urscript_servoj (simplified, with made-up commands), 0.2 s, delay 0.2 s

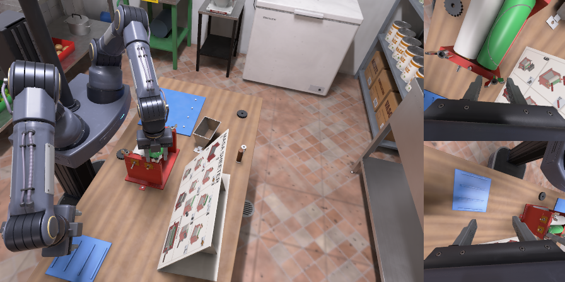R joints 10 35 -56 76 23 90 -83, 354 -492 205, -15 40 -91, -31 85 42, 72. L joints -43 60 3 70 -18 66 -9, 441 -161 163, 0 0 -100, 89 45 0, 49. Torso joints 546. Base. Camera 735 -719 933, -13 67 -73, 96 27 8
right: servoj([0.1748, 0.6096, -0.9826, 1.3277, 0.3947, 1.5770, -1.4429])
right: rq_move(87)
left: servoj([-0.7480, 1.0467, 0.0542, 1.2223, -0.3215, 1.1469, -0.1490])
left: rq_move(142)
set_torso([0.546])
set_base([0.000, 0.000, 0.0000])

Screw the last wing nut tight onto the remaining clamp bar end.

left: servoj([-0.8507, 1.0490, -0.1329, 1.2227, -0.1453, 1.1257, 0.5900])
set_base([0.000, 0.000, -0.0001])
